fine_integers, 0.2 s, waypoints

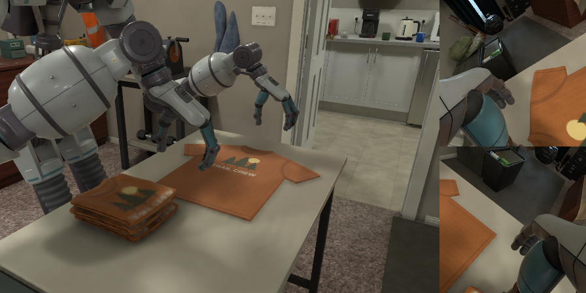R 515 -215 193, -20 8 -98, 98 2 -19, 87, tips 22 4 153, 30 111 155, 6 112 154. L 627 290 118, -1 1 -100, -99 10 1, 84, tips 22 -6 153, 30 -108 154, 6 -112 154. Base. Camera 829 -878 515, -30 87 -39, 94 33 1
51463,-21508,19263,-20679,-20978,1247,8709,2177,425,15326,2969,11150,15459,590,11198,15438,62651,28951,11754,21013,-23327,-144,8353,2176,-638,15299,2966,-10849,15440,603,-11212,15437,0,0,0

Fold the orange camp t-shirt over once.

53510,-18638,17440,-21773,-20780,778,7838,2177,925,15326,2969,10650,15459,590,10698,15438,63487,27379,10954,20841,-23546,-29,7416,2176,-1120,15299,2967,-10437,15441,603,-10712,15437,2,-1,1
